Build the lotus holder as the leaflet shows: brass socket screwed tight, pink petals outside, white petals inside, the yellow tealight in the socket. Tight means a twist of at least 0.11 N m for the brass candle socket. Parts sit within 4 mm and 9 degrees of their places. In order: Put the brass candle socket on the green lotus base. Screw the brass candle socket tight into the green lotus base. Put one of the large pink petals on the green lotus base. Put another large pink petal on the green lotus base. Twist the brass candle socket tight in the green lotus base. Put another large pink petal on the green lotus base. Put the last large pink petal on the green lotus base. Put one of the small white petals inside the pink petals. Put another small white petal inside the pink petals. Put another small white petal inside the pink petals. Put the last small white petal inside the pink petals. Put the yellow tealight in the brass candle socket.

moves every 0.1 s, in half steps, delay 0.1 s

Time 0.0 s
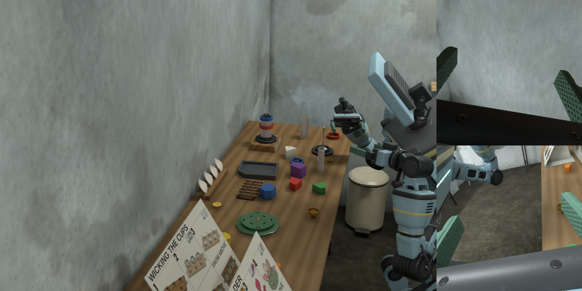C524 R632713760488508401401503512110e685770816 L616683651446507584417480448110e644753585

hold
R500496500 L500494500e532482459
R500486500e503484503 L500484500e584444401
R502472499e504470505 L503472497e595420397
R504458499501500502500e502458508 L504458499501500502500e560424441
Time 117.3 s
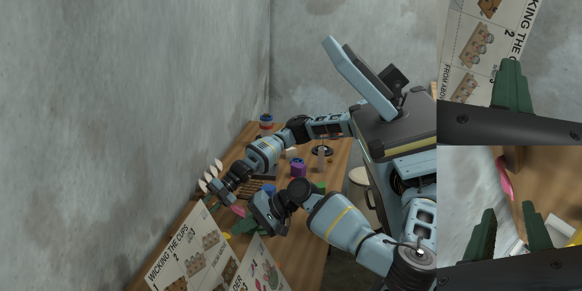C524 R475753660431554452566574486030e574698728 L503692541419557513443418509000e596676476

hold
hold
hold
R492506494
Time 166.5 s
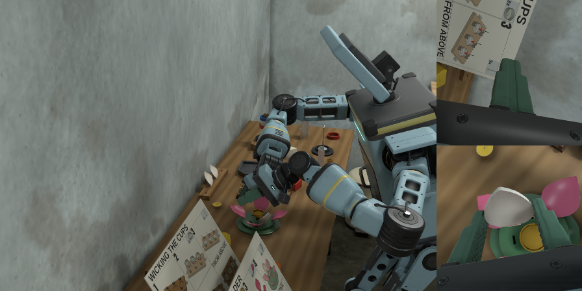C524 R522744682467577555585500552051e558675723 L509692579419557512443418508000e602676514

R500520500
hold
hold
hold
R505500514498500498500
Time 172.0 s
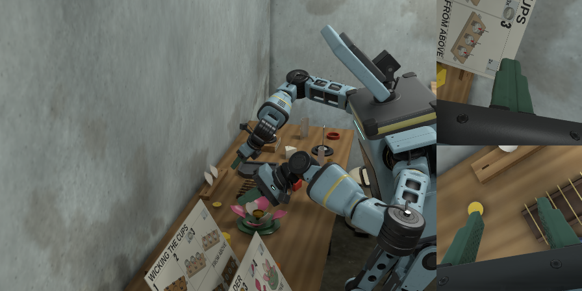C524 R510733733451581531554500584061e581662774 L509692579419557513443418508000e603676514

R460518618500472502500e561512559
R460534614500474502500e552520548
R461548608500474502500e538526532
R462560588500478504500e515528513
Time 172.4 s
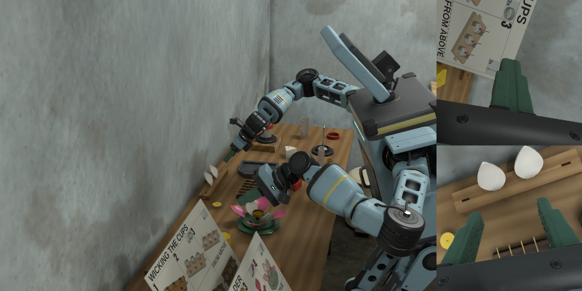C524 R501740758446582521536500593061e592666784 L509692579419557513443418508000e602676514

R465562564500486504500
R474552533
R483536511502498500500
R492518500
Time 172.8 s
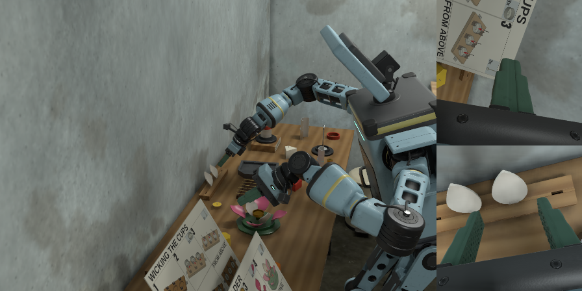C524 R495751767444581518530500595061e590671783 L509692579419557512443418508000e603676514

hold
hold
hold
R494508500
R488516503498500500500
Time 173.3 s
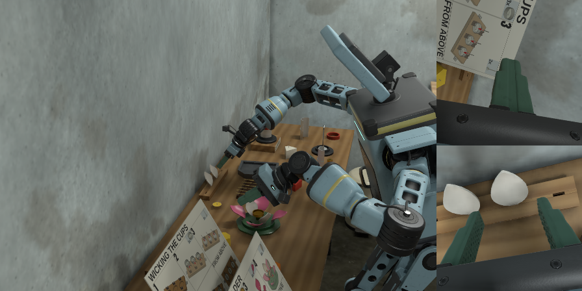C524 R495753767444581518530499596061e590672782 L509692579419557513443418508000e603676514

R482526507
R476532509
R476534507
R478530507
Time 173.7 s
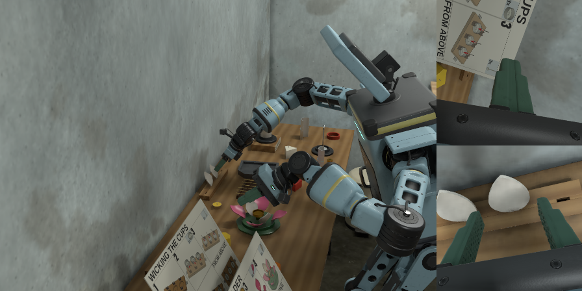C524 R491758768444581517530500596061e586676779 L509692579419557512443418508000e602676514

R482524505
R486518505
R492512502
R496506500
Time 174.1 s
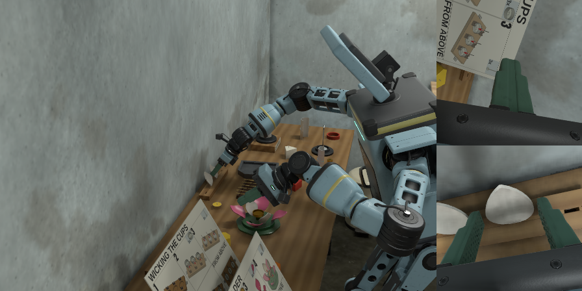C524 R487763769444581517530500596061e583679776 L509692579419557513443418508000e602676514

hold
R500500500
R500500500500500500460
R500500502500500500460
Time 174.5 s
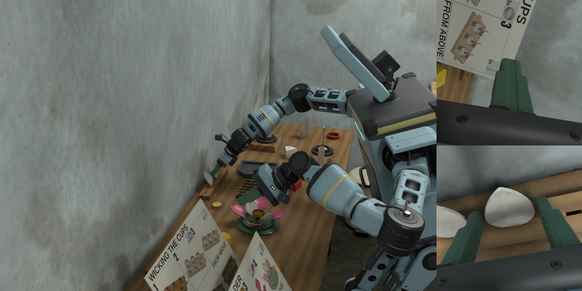C524 R487764769444581517529500596061e583679776 L509692579419557513443418508000e602676514

R500500500500500500460
R500500500500500500490
R500500500500500500490
R500494500500500500490
R500486500
